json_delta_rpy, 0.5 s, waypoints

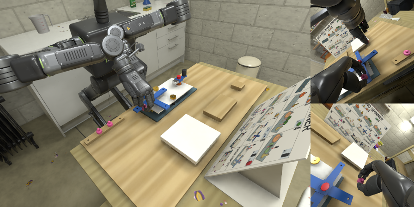R 505 -176 122, 0 -1 -100, 100 0 0, 12, tips 15 34 124, 24 60 125, 6 62 124, -10 43 56, -22 41 51. L 370 -97 108, 0 0 -100, -100 1 0, 12, tips 15 -34 124, 23 -62 125, 5 -61 124, -10 -43 56, -22 -42 51. Base. Camera 879 -467 519, -57 52 -64, 72 69 -8

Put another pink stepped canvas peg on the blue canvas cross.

{"right": {"position": {"x": 25.2, "y": 82.6, "z": -8.8}, "rotation": {"roll": 0.5, "pitch": -0.4, "yaw": 0.0}, "grip": 0.00, "thumb": {"thumb_x": 0.4, "thumb_y": 13.7, "thumb_z": -4.3}, "index": {"index_x": -1.2, "index_y": -4.6, "index_z": -1.8}, "middle": {"middle_x": 0.0, "middle_y": -7.8, "middle_z": -3.6}, "ring": {"ring_x": -0.1, "ring_y": 0.3, "ring_z": -0.2}, "little": {"little_x": 0.7, "little_y": -0.8, "little_z": 0.9}}, "left": {"position": {"x": 0.2, "y": 0.4, "z": -0.1}, "grip": 0.00, "thumb": {"thumb_x": 2.1, "thumb_y": -20.7, "thumb_z": -7.9}, "index": {"index_x": -1.6, "index_y": 10.2, "index_z": -3.7}, "middle": {"middle_x": -0.1, "middle_y": 8.8, "middle_z": -4.0}, "ring": {"ring_x": -0.1, "ring_y": -0.2, "ring_z": -0.1}, "little": {"little_x": 0.3, "little_y": 0.0, "little_z": 0.0}}, "base": {"forward": 0.1, "left": -0.1, "turn_left": 0.0}}
